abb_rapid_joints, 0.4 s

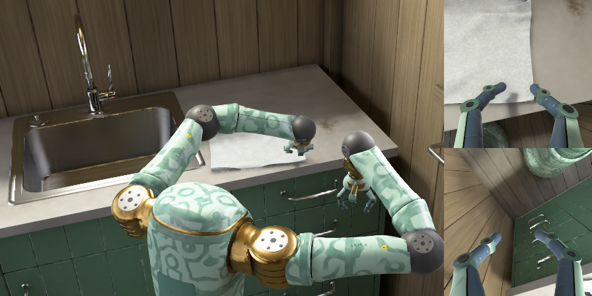R joints 108 72 -70 125 107 -108 -49, 323 -234 993, 10 3 -99, -26 96 0, 36, tips 0 -24 97, 0 23 97. L joints 121 2 -119 70 -99 77 9, 560 18 944, 55 34 -76, 53 -85 0, 25, tips 0 18 97, 0 -18 97. Torso joints 271. Camera -764 -604 1856, 71 47 -52, 51 -86 -7
T_ROB_R: MoveAbsJ [107.7,72.0,-69.6,125.4,106.5,-107.6,-48.7], vmax, fine, tool0;
T_ROB_R: g_MoveTo 35.9;
T_ROB_R: Set_thumb [0.0,-23.7,96.7];
T_ROB_R: Set_index [0.0,23.1,96.6];
T_ROB_L: MoveAbsJ [121.2,1.9,-119.2,69.6,-98.7,77.2,9.4], vmax, fine, tool0;
T_ROB_L: g_MoveTo 24.8;
T_ROB_L: Set_thumb [0.0,18.1,96.6];
T_ROB_L: Set_index [0.0,-17.5,96.8];
Set_torso [271.3];

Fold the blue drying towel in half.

T_ROB_R: g_MoveTo 36.2;
T_ROB_R: Set_thumb [0.0,-23.2,96.1];
T_ROB_R: Set_index [0.0,23.4,96.1];
T_ROB_L: MoveAbsJ [118.8,1.2,-120.3,69.8,-100.4,75.8,11.6], vmax, fine, tool0;
T_ROB_L: g_MoveTo 24.6;
T_ROB_L: Set_thumb [0.0,18.8,96.8];
T_ROB_L: Set_index [0.0,-17.7,96.6];
